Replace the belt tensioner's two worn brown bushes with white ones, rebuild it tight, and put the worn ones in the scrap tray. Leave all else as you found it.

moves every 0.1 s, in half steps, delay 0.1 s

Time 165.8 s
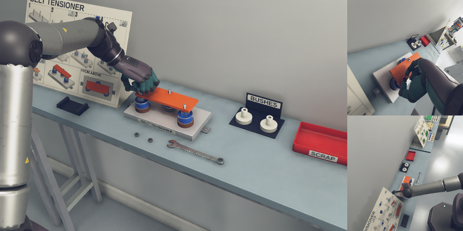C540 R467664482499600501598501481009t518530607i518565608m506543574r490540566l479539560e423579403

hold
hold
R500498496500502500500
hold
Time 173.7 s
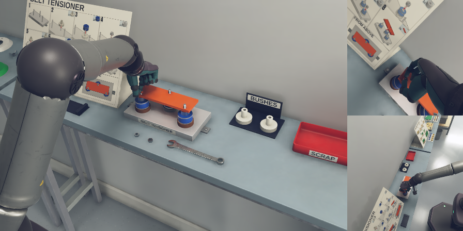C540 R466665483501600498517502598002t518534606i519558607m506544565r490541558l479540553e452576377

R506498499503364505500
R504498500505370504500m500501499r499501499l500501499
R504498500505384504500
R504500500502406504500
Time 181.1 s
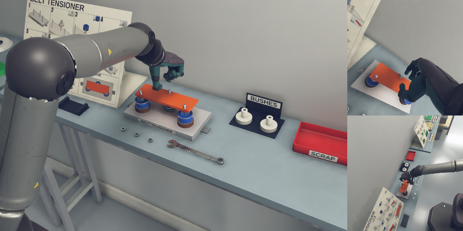C540 R485655478500600500551500586024t518521616i517576620m505545589r490540566l478540559e445572374

Ri506515499m502542517
Rt498490499i504507499m501526502
Rt499496499m500512499
Rm500507499
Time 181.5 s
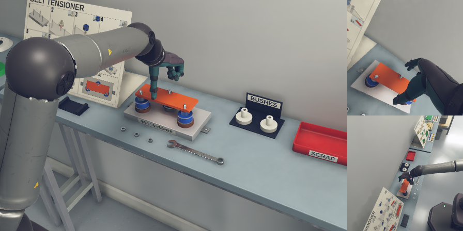C540 R485655478500600500551500586096t516490623i523605624m506599626r490540566l478540559e445572374

R499502498t500510501i500492501m500494500
R499514498t500516501i500485501m500488500
R499528498t499514501i500486501m500488500
R501538497t499506500i500495500m500490500
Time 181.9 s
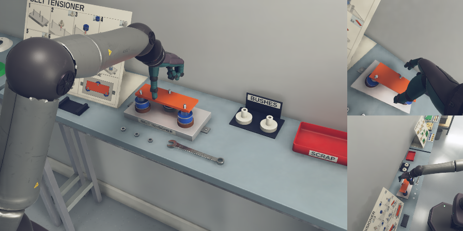C540 R485655478500600500551500586085t516498624i524597625m506598625r490540566l478540559e445572374

R501540497t500503500i500496500m500495500
R501538497t500503500i500499500m501500500e514508509
R499532498t500508500i500497500m500499500r500500499l501500499
R498522496t499500500i500499500r500500501l501499500
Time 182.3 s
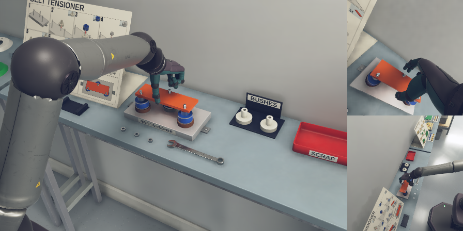C540 R485662478500600500551500586069t515506624i524590626m507591625r490540566l478540559e447574376

Rt500498500m500498500
Rr500500501
hold
hold
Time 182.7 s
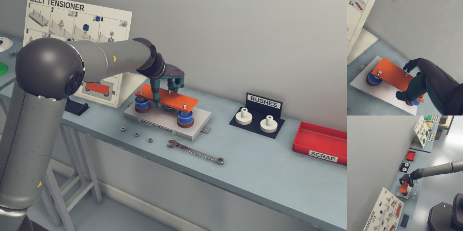C540 R485665478500600500551500586068t515506624i524589626m507589625r490540566l479539560e448574377

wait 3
Rt500505500i500496500m500495500
hold
Rt500505500i500495500m500495500
Rt500504500i500495500m500495500
Rt500504500i500495500m500495500
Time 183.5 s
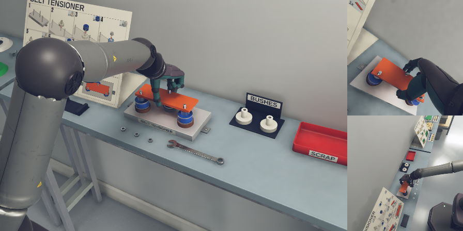C540 R485665478500600500551500586058t515510624i524584626m506584625r490540566l479539560e448574377

Rt500504500i500495500m500499500
Rt500506500i500498500m500497500r500500499
Rt501518498i499492499m500492498r500500497l500501498
Rt502530494i499486498m499486496l501500497
Rt502531493i499485498m499485496r500500497l501500497
R501496497t503532492i499483497m499483496r500500497l501500497
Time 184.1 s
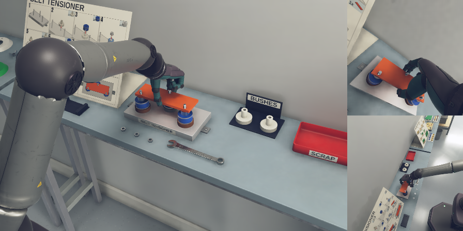C540 R485665478500600500551500586052t515514624i524581625m506581625r490540564l479539557e447574377

R501492497m500483496r500500497
R501486497r500500497l500500498
R499480498r500500497l500500498
R499476498
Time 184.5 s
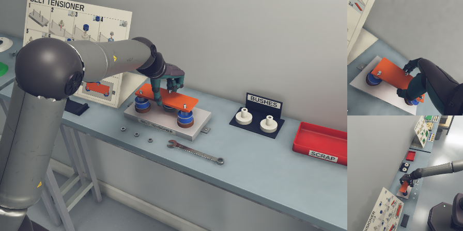C540 R485663478500600500551500586052t515513624i524580625m507581625r490540560l479539554e447574376

R500470500t502533492r500501498l500501498
R500466500
R499462498
R498466496r499501498l500501499
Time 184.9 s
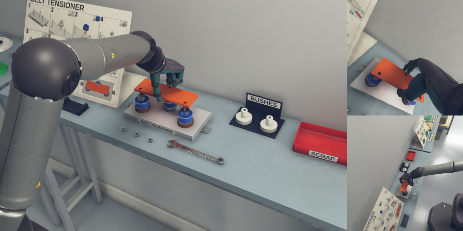C540 R485659478500600500551500586052t515513624i524580625m507581625r491540558l479540552e447573375

hold
R499486498
Rt503533492r500502499l500501499
hold
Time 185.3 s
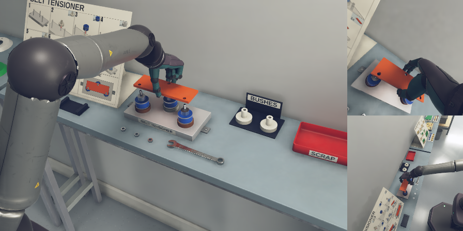C540 R485656478500600500551500586052t515513624i524580625m507581625r490541556l478541551e446572374

hold
R471498488
R441498479
R403498479
R379496485
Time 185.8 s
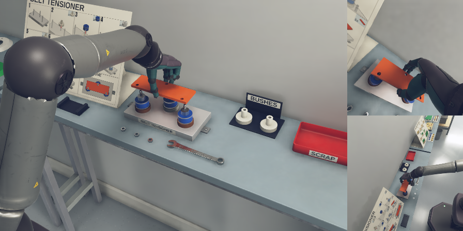C540 R481656477500600500551500586052t515513624i524580625m507581625r490543556l478542551e443571373

R364498505
R362498522
R360498536
R362496542e469500530
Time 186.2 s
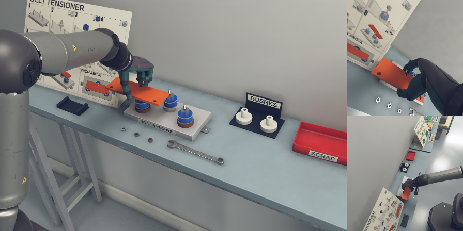C540 R459656477500600500551500586052t515513624i524580625m507581625r490543556l478542551e431567373

R361496545
R362496544
R362496544
R362496544
